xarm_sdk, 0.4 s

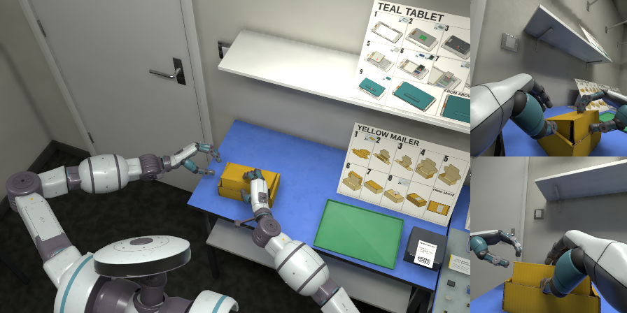R 726 -71 905, 53 61 -59, 77 -5 63, 36, tips 22 30 153, 30 83 154, 6 89 155. L 763 74 922, 13 -84 -52, -80 22 -56, 34, tips 21 -31 154, 30 -85 154, 6 -85 155. Base. Camera -277 -493 2487, 56 25 -79, 34 -94 -6
right.set_servo_cartesian([726.5, -71.1, 904.9, 133.0, -29.9, 114.1])
right.set_gripper_position(259)
right.move_thumb(21.8, 29.6, 152.7)
right.move_index(29.9, 83.3, 154.1)
right.move_middle(6.3, 89.3, 154.9)
left.set_servo_cartesian([763.3, 73.6, 922.3, -133.0, -40.3, -139.9])
left.set_gripper_position(241)
left.move_thumb(20.9, -30.6, 153.7)
left.move_index(30.0, -84.5, 154.1)
left.move_middle(5.7, -85.0, 154.5)
base.move(0.0, 0.0, 0.0)

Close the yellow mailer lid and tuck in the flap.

right.set_servo_cartesian([727.4, -70.4, 906.1, 137.6, -31.4, 111.8])
right.set_gripper_position(234)
right.move_thumb(22.3, 30.7, 152.7)
right.move_index(29.9, 82.6, 153.3)
right.move_middle(6.2, 87.4, 154.5)
left.set_servo_cartesian([763.6, 73.7, 921.9, -133.1, -40.4, -139.9])
left.move_thumb(21.1, -30.6, 153.7)
left.move_index(29.9, -84.6, 154.1)
left.move_middle(5.7, -85.1, 154.5)
base.move(0.0, -0.1, 0.0)
